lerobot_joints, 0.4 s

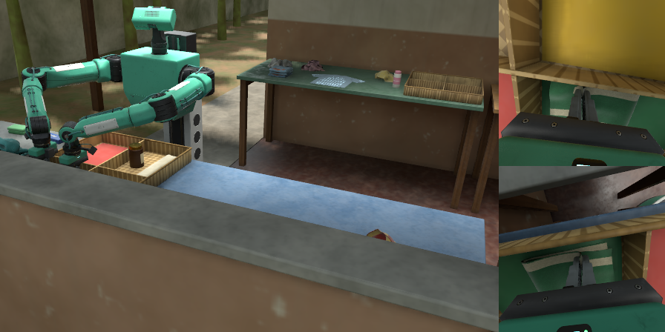R joints 91 28 -105 80 92 -75 -41, 674 -152 30, 0 -1 -100, -100 -5 0, 4. L joints 90 11 -105 72 95 -75 -28, 666 5 26, 0 0 -100, 100 4 0, 4. Torso joints 555. Base. Camera 1942 1386 903, -82 -39 -41, -44 90 2
{"right_j1.pos": 90.6, "right_j2.pos": 27.8, "right_j3.pos": -105.3, "right_j4.pos": 80.3, "right_j5.pos": 92.4, "right_j6.pos": -75.3, "right_j7.pos": -40.5, "right_grip.pos": 4, "left_j1.pos": 89.9, "left_j2.pos": 10.9, "left_j3.pos": -105.4, "left_j4.pos": 71.6, "left_j5.pos": 95.0, "left_j6.pos": -75.2, "left_j7.pos": -27.6, "left_grip.pos": 4, "t1.pos": 555.2, "forward.pos": 0.0, "left.pos": 0.0, "turn_left.pos": 0.0}

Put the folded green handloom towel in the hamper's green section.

{"right_j1.pos": 90.4, "right_j2.pos": 28.0, "right_j3.pos": -105.4, "right_j4.pos": 80.6, "right_j5.pos": 92.2, "right_j6.pos": -75.1, "right_j7.pos": -40.3, "right_grip.pos": 3, "left_j1.pos": 89.7, "left_j2.pos": 10.9, "left_j3.pos": -105.5, "left_j4.pos": 71.7, "left_j5.pos": 94.9, "left_j6.pos": -75.1, "left_j7.pos": -27.5, "left_grip.pos": 4, "t1.pos": 555.0, "forward.pos": 0.1, "left.pos": -0.3, "turn_left.pos": 0.0}
